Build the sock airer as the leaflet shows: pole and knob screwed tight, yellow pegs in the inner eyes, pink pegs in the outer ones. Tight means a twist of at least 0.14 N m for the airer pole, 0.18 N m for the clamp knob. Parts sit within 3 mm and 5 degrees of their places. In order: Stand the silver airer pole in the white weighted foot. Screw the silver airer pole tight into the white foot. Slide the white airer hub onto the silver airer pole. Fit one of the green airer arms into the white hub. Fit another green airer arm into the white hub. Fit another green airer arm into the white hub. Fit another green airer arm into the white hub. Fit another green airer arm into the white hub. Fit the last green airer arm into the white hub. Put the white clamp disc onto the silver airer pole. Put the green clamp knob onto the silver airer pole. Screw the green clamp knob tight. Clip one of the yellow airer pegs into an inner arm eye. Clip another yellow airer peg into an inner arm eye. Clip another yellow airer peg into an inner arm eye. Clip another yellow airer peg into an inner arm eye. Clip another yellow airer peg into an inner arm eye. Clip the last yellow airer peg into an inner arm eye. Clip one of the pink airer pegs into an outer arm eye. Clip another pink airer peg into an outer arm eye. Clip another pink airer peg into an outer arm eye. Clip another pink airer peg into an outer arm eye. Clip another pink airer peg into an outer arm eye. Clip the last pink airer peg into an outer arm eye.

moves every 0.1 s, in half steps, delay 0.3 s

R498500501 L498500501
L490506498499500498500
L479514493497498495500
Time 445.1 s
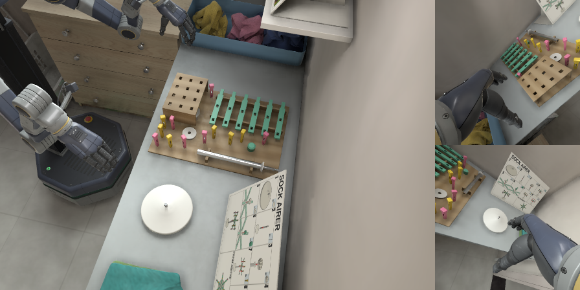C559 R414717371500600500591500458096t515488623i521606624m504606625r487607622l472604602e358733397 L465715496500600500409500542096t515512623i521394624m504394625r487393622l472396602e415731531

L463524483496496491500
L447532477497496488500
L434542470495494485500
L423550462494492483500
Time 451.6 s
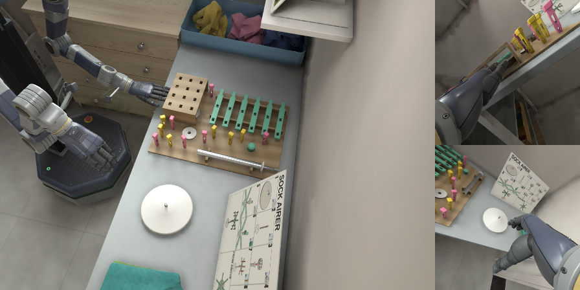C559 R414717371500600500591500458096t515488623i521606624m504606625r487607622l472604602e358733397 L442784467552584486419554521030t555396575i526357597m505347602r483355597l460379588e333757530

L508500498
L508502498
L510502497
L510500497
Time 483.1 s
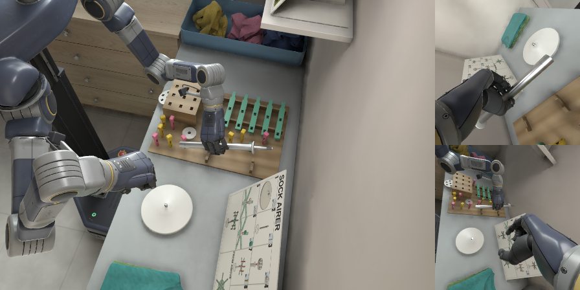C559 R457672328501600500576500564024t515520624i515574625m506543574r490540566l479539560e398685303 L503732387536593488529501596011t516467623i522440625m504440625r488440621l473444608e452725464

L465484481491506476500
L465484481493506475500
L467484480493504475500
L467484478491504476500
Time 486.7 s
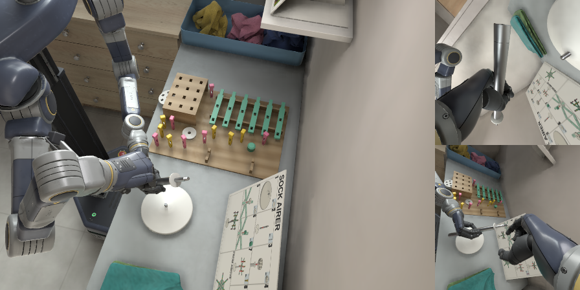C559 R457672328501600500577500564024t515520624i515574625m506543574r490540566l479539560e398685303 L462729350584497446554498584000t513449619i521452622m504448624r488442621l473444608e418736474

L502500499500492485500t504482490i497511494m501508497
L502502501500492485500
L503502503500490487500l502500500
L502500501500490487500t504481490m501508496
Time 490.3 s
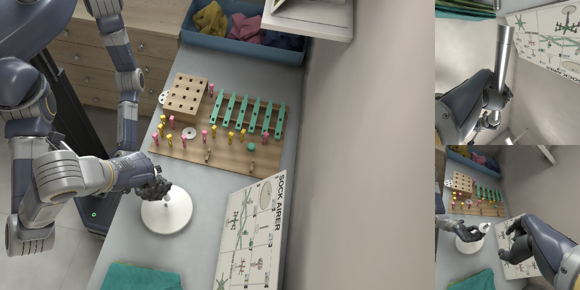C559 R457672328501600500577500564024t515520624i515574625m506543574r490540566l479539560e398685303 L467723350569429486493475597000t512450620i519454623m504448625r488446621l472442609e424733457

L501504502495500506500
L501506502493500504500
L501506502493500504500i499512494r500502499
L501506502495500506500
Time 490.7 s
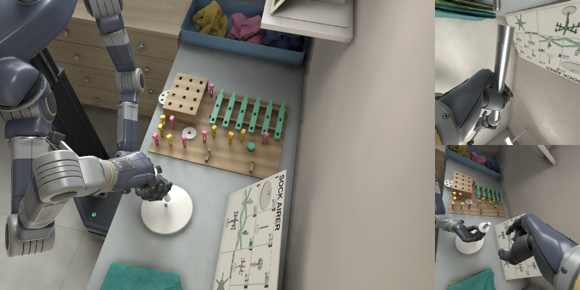C559 R457672328501600500577500564024t515520624i515574625m506543574r490540566l479539560e398685303 L468724350569429487494476597000t512450620i520454623m504448625r488446621l472443609e424733456

L501508504495500506500m501509496
L502508501493500504500t504480489l501502500
L502506501493500504500r500501500
L501504502495500504500
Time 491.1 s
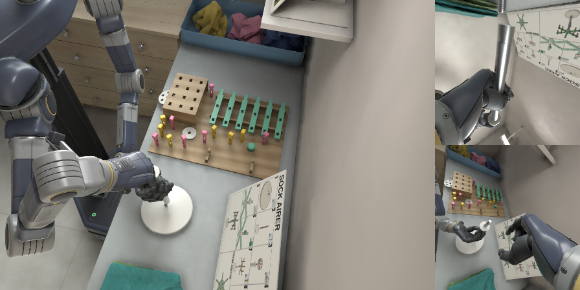C559 R457672328501600500577500564024t515520624i515574625m506543574r490540566l479539560e398685303 L468725350572431490494480598000t513449619i521454623m504448624r487446621l472443609e425732455

L499506502497500503500l501502499
Lr500502500l501503499
L501502502499500502500l501502499
L501502502
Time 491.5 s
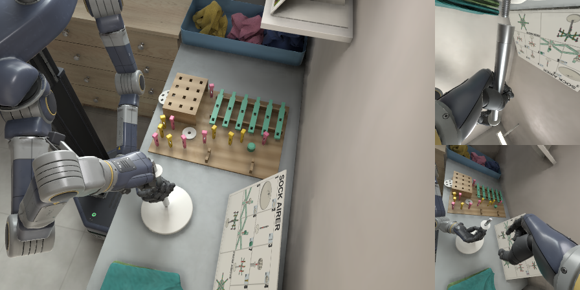C559 R457672328501600500577500564024t515520624i515574625m506543574r490540566l479539560e398685303 L469726350574433493495484599000t513449620i521454623m503448625r487446621l472443609e425732454

Lr501502499
hold
Ll502501500
hold
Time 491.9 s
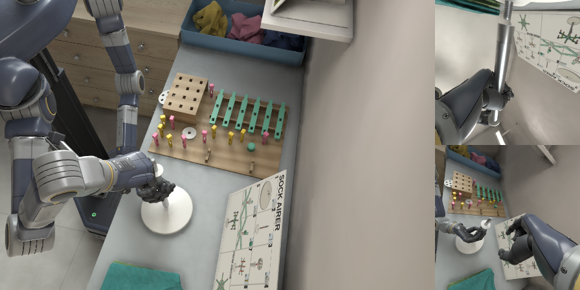C559 R457672328501600500577500564024t515520624i515574625m506543574r490540566l479539560e398685303 L469726350575434493495485599000t513449620i521454623m503448625r487447621l472444609e425732453

L499502502
Lt503480489m501510495
hold
L499502502
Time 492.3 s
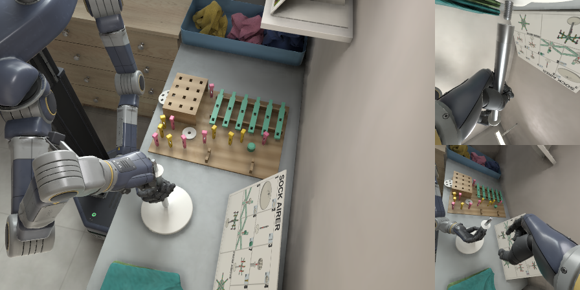C559 R457672328501600500577500564024t515520624i515574625m506543574r490540566l479539560e398685303 L469726350575434494495485599000t513449620i521454623m503448625r488448621l473443609e425732453

Lt504480489r500501500
Li498513493
L499502502
L499504504r500502499
Ll501502499
L501504504
hold
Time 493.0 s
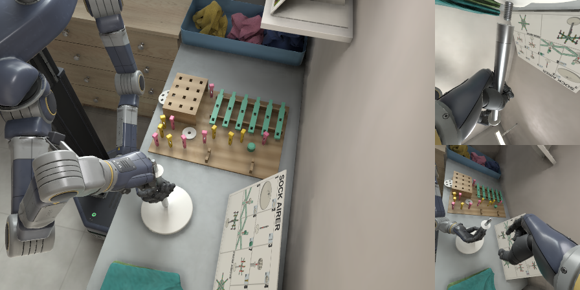C559 R457672328501600500577500564024t515520624i515574625m506543574r490540566l479539560e398685303 L469727350575434493495485599000t512449620i521454623m502449624r488447621l473443609e425732453

L499504502
L499504502
hold
L499504502l502501500
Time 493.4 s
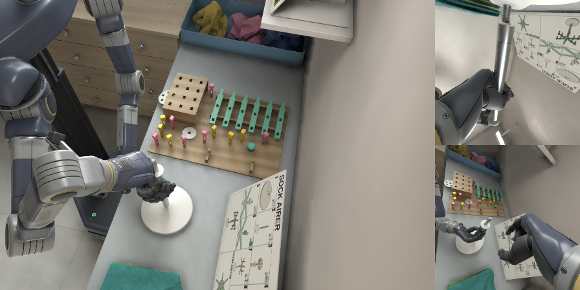C559 R457672328501600500577500564024t515520624i515574625m506543574r490540566l479539560e398685303 L469727351575434493495485599000t512449620i521454623m502449624r488448621l472443609e425732453

hold
L498504501
L499500502
L499500502
hold
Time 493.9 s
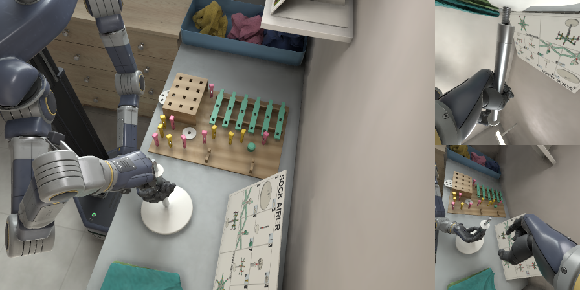C559 R457672328501600500577500564024t515520624i515574625m506543574r490540566l479539560e398685303 L469728351575434494495485599000t512449620i521454623m502449624r488448621l473443609e425732453

R499500502
hold
Ll501502499
hold
hold
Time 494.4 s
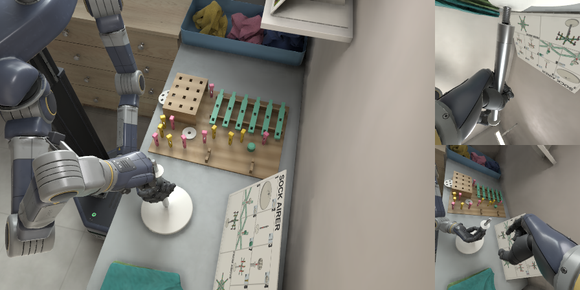C559 R457672328501600500577500564024t515520624i515574625m506543574r490540566l479539560e398685303 L469728351575434493495485599000t512449620i521454623m502449624r488448621l473442609e425732453

L498502501r500501500
hold
L498502499
hold
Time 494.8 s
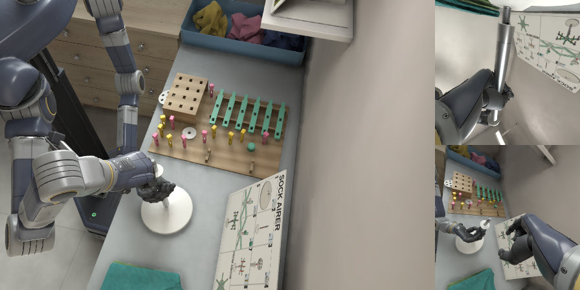C559 R457672328501600500577500564024t515520624i515574625m506543574r490540566l479539560e398685303 L469728351575434493495485599000t512449620i521454623m502449624r488448621l472443609e425732453

Lr500502499
hold
L501504502
hold
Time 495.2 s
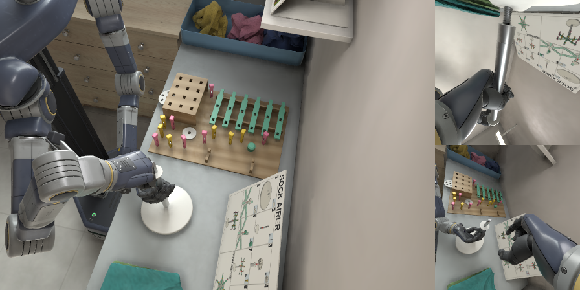C559 R457672328501600500577500564024t515520624i515574625m506543574r490540566l479539560e398685303 L469728350575434493495485599000t512449620i521454623m502449624r487448621l472443609e425731453

hold
L498504501
L498506501
L499500502l502501500
hold
Li498513493
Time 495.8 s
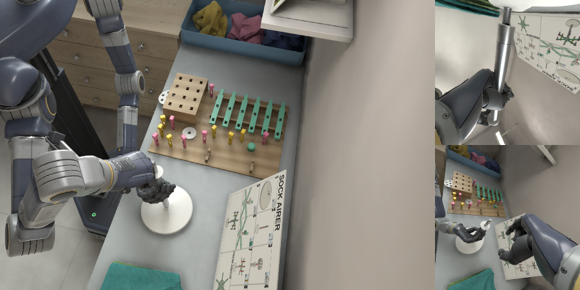C559 R457672328501600500577500564024t515520624i515574625m506543574r490540566l479539560e398685303 L469728350575434493495485599000t512449620i521454623m502449624r487448621l472443609e425731453

R499500502 Lr500501500
hold
hold
R500502513t500504500i500496500e498498499 Lr500502499l501502499
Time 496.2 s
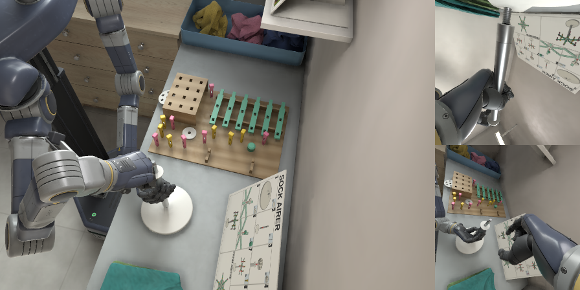C559 R457672328501600500577500564024t515520624i515574625m506543574r490540566l479539560e398685303 L469728350575434493495485599000t512449619i521454623m502449624r487448621l473442609e425731453

R503504524e493492498
R505504540i500496500e490486495
R507504552t500507499i500493499m500500499r500500499l500500499e491480492 Lr501501500
R509504558t500501500i500499500m500500501r500500499l501500500e491476492 Ll502501500
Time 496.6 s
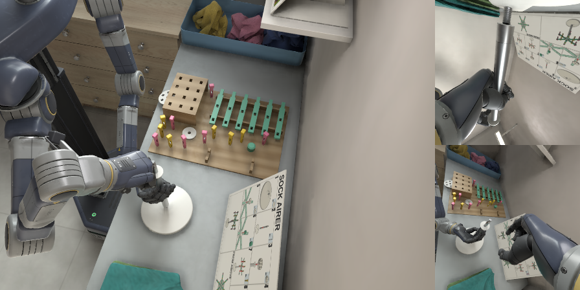C559 R457671329501600500576500564023t515520624i515573625m506543574r490540566l479539560e398684303 L469728350575434493495485599000t512448619i521454623m502449624r487448621l473442609e425731453

R510506557t500507499i501493499m500500499l500500499e493472492 Lt503481489
R510512555t500498501i500502501m500500501r500500501l500500501e494478493
R509518552t500505499i500494499m500500499r500500499l500500499 Lr500502499
R506532536502500499500t500496501i499504501m500500501r500500501l500500501
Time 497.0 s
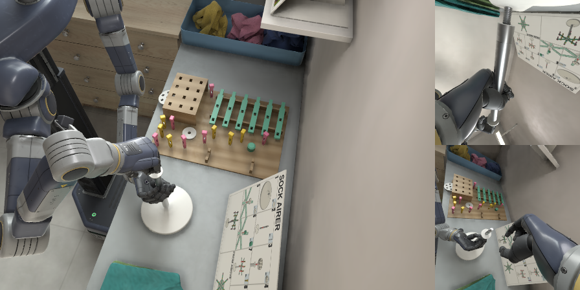C559 R459672339500600499577500564014t515526623i515567625m506543574r490540566l479539559e397680301 L469728350575434493495485599000t512448619i521454623m502449624r487449621l472443609e425731453

R503546518e492532507 L498502501
R500542508
R499530504
R499516502l501500500
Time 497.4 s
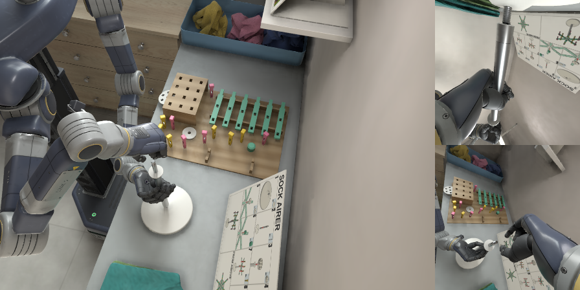C559 R461676349500600500576500564011t515528623i516565625m506543574r490540566l478539559e397679301 L469728350575434494495485599000t512448619i521454623m502449624r487449621l473442609e425731453

hold
R499502502
L499502502
R499504502 Ll501501500
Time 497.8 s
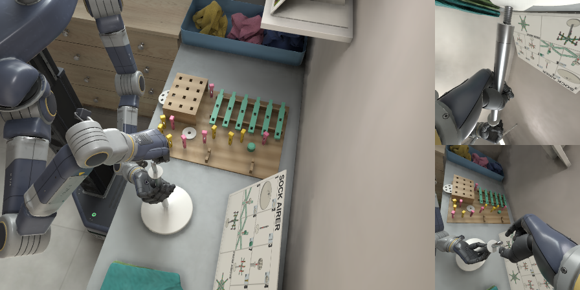C559 R461682350500600500577500564017t515524624i515569626m506543575r490540567l478539560e395683302 L469727350575434493495485599000t512448619i521454623m502449624r487449621l473442609e425732453

R499512502
R497522503
R496526501 Ll501502499
R496524501
R497524503498500501500
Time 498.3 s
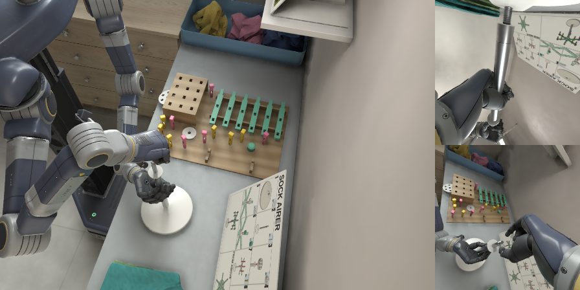C559 R461684350500600500577500564017t515524624i515569626m506543575r490540567l479539560e395684302 L469728350575434494495485599000t512448619i521454623m502449624r487449621l473442609e425732453

R499522502
R499514502
hold
hold
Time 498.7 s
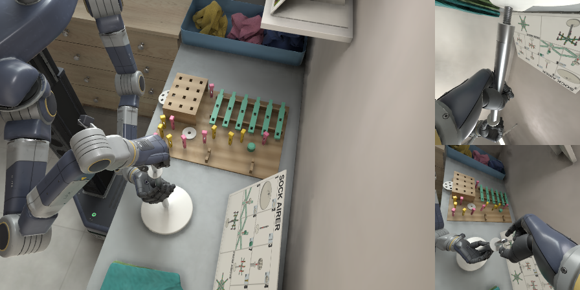C559 R461689350500600500577500564017t515524624i515569626m506543575r490540567l479539560e393688304 L469728350575434493495485599000t512448619i521454623m502449624r487449621l472443609e425732453

hold
Rt500505500i500494500
hold
Ri500493500
Rt500504500i501493500
Rt500504500i501493500
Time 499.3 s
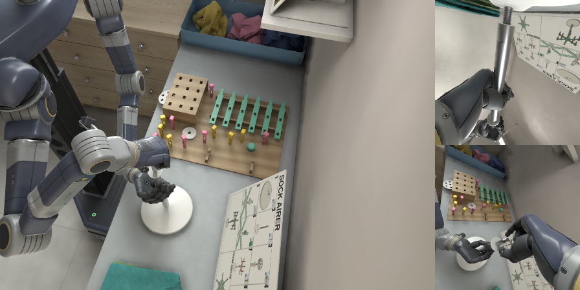C559 R461690350500600500577500564016t515525624i515568626m506543574r490540567l479539560e392690304 L469728350575434493495485599000t512448619i521454623m502449624r487449621l472443609e425732453

Ri501493500
Rt500504500i501493500
Rt499504500i500498499 Ll502501500
Rt500505500i500499499 Lt503481490
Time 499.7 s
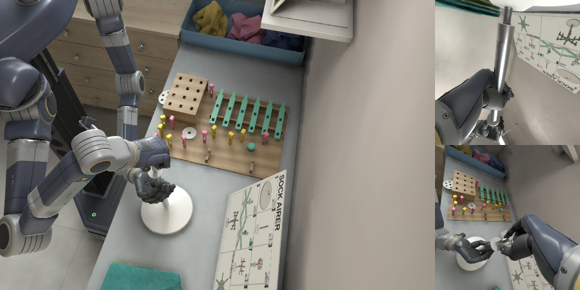C559 R461690350500600500577500564005t516531624i516559626m506543574r490540567l479539560e392690304 L469728350575434493495485599000t512448619i521454623m502449624r487449621l472443609e425732453

Rt500505498i501490497m500500499r500500499l500500499
Rt501512496i502485495m500500497r500500497l500500497
Rt502519493i504480492
Rt502520492i503483492m500500497r500500497l501500497 Lr501503499l500502500
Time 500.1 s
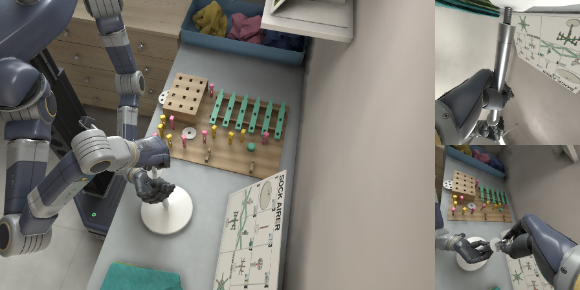C559 R461690350500600500577500564001t515533625i516555626m506543574r490540567l479539560e392689304 L469728350575434493495485599000t512448619i521454623m502449625r487450621l473442609e425732453

Rt503523492i504481492m500500497r500500497l501501497
Rm500500497r500500497
Ri503479491m500500497r500500497l500500498 Ll501503499
Ri504478490m500500497r500500497l500500498
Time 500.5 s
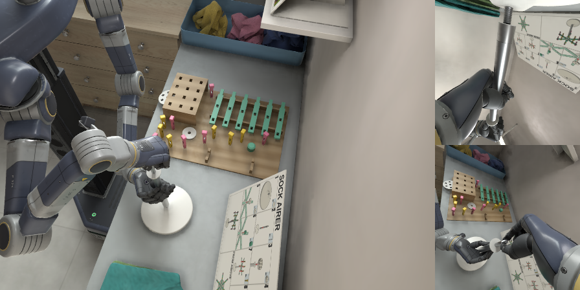C559 R461690350500600500577500564000t515534624i517552626m506543571r490540563l479539557e392690304 L469728350575434494495485599000t512448620i521454623m502448625r488451621l473442609e425732453

Rm500500497l500500498
Rm500500497r500501497l500501498 Lt502486492i498510495m502508496l501502500
Ri503479491m500500497 Lt501495498i499503499m501503499l500501500
Lt500501500i500499500m500499500r500499500l500499500
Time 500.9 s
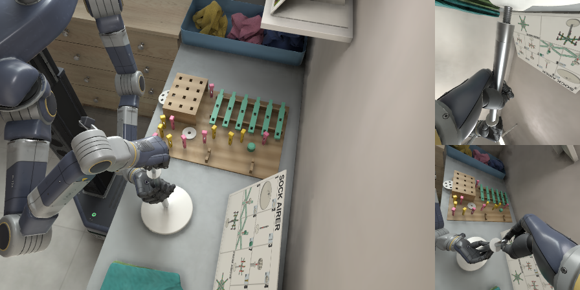C559 R461690350500600500577500564000t515535624i517552626m506543567r490540559l479540553e392690304 L469728350575434494495485599000t512448620i521454623m502448625r488453620l473443609e425732453

Rm500501498r499501499l500501499 Lt500502500i499498500m500498500r500497500l500498500
Lt500504500i500497499m500497499r500496500l500498500
Lt500505501i500496500m500496500r500496500l500498500
Rt504522492m500501500r500502499 Lt501518504i501487502m500490501r499488501l500493500
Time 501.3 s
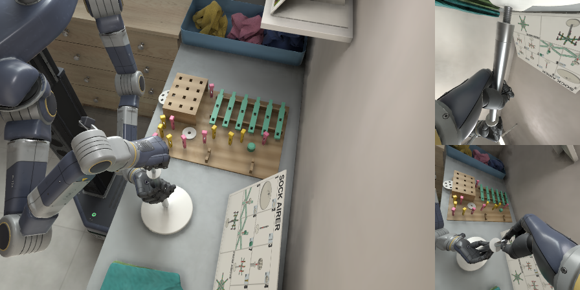C559 R461690350500600500577500564000t515535624i518552626m506544564r490541557l479541552e392690304 L469728350575434494495485599000t512449620i522452623m502447625r488452620l473442609e425732453

Lt502524505i500482503m501486501r499483502l499487500
Lt503523505i500485502m501491500l500490500
Lt502512502i499491501m502494500r500491501
Lt501506501i499495500r500496500
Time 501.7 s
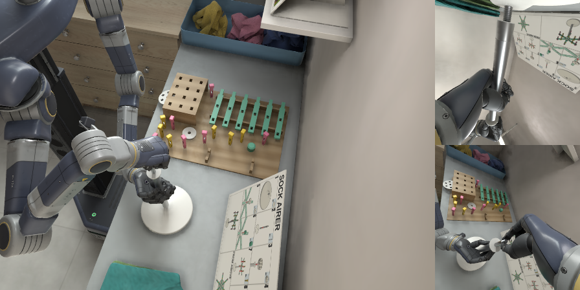C559 R461690350500600500577500564000t515535624i518552626m506545563r490542556l478542551e392690304 L469727350575434494495485599000t512457621i522445624m502439625r488443620l473436610e425732453

Rt505522492
Lr500499500
hold
hold
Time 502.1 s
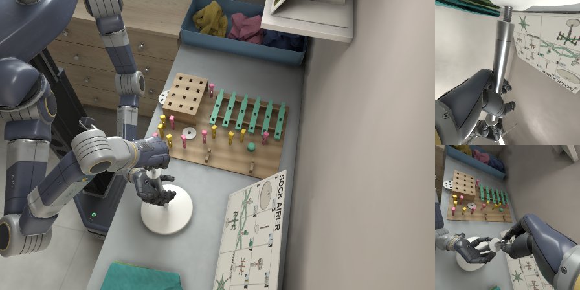C559 R461690350500600500577500564000t515535624i518552626m506545563r490543556l478542551e392690304 L469727350575434494495485599028t515474624i521432625m504431625r487431622l473428609e425732453

hold
R501502502
R502502501
R505504503
R505504503
R503504503t505522491i502480491
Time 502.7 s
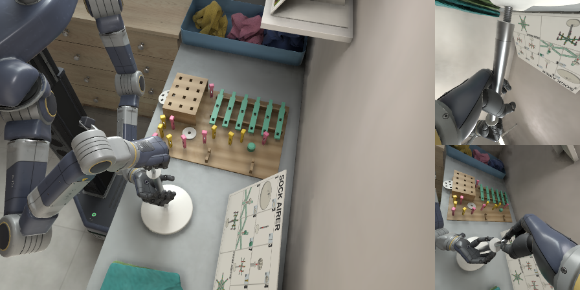C559 R461690350500600500577500564000t516535624i518552626m506545563r490543556l478542551e392690304 L469727350575434493495485599030t515475624i521431625m504431625r487431622l473428609e425732453

R502504501
R502504501500504500500
R501504502500514500500
R499502502500526500500
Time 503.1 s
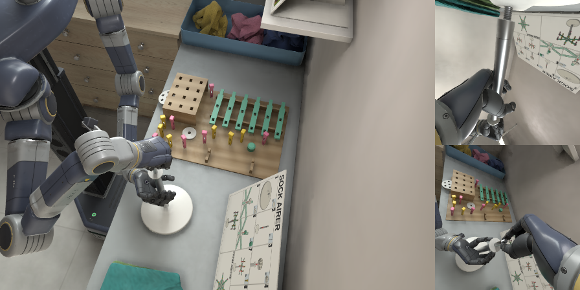C559 R462691350500600500577500564000t516535624i518552626m506545563r490543556l478542551e393690304 L469727350575434493495485599030t515475624i521431625m504431625r487431622l473428609e425732453

R498502501500538500500
R498504501498546501500
R496504501498552499500
R496502501499554498500
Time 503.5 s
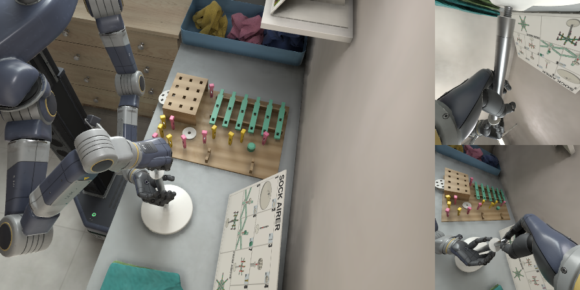C559 R463691350500600500583500556000t517535624i518553626m506545563r490543556l478542551e392690304 L469728350575434493495485599030t515475624i521431625m504431625r487431622l473428609e425732453

R498502501500554500500
R499504502500554500500
R499504502500554500500
R497504503500554500500
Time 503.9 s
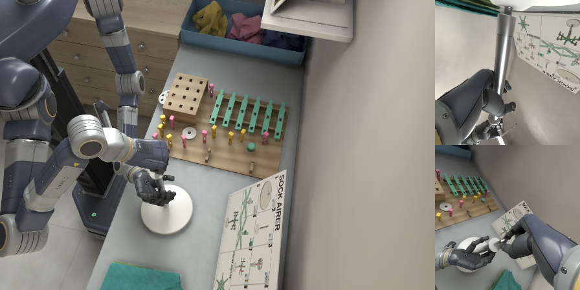C559 R463692349501600499598500521000t517535624i518553626m506545563r490543556l478542551e391689303 L469727350575434494495485599030t515475624i521431625m504431625r487431622l473428609e425732453

R497504505500556500500
R500504506500556500500
R499504504501554502500t508521492
R499504504501550502500
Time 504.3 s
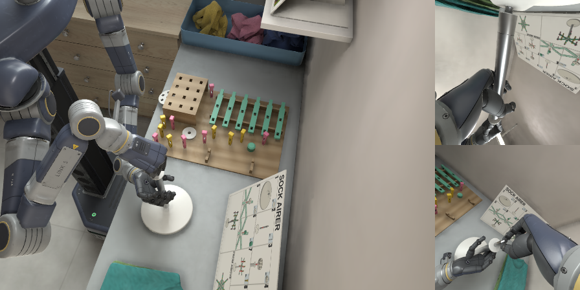C559 R462692349500600499598499480000t515535624i518552626m506545563r490543556l478542551e396683302 L469727350575434493495485599030t515475624i521431625m504431625r487431622l473428609e425732453

R500504506500544500500
R500506506498534501500
R499506504499524502500
R499504504501516502500t511521492
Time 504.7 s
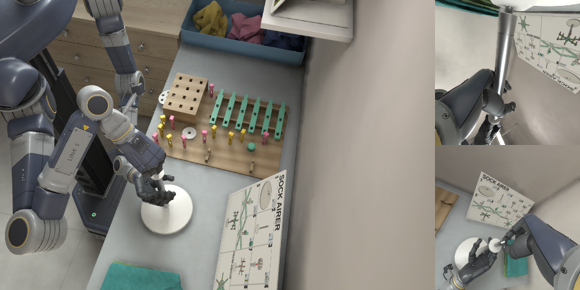C559 R462692349501600500582499443000t513535624i518551626m506545563r490543556l478542551e407676302 L469727350575434493495485599030t515475624i521431625m504431625r487431622l473428609e425732453

hold
hold
hold
R499502502500500500500
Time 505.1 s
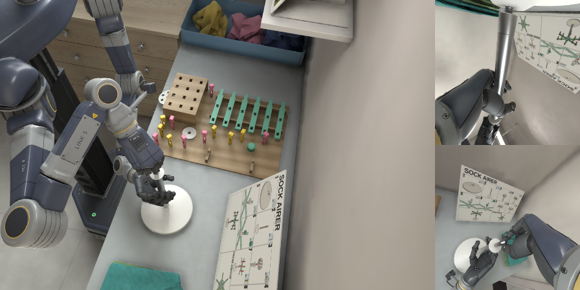C559 R462692349501600499569499427000t513536624i518551626m506545563r490543556l478542551e411664301 L469727350575434494495485599030t515475624i521431625m504431625r487431622l473428609e425732453

Rt499515494i502483492
R501502504
hold
R499502502500500500500t500517494
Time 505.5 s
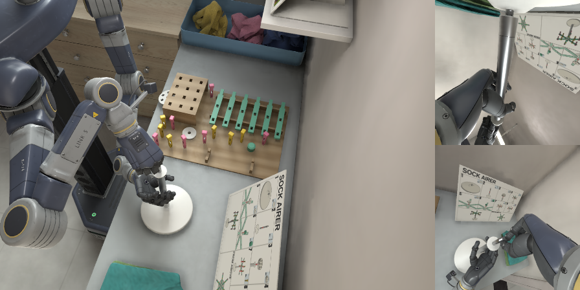C559 R462692348501600499568498427000t519540623i518547624m506545563r490543556l478542551e411663301 L469727350575434493495485599030t515475624i521431625m504431625r487431622l473428609e425732453

Ri503481491
Ri502484492
Rt501518493i503481490
Rt502518493i504482491
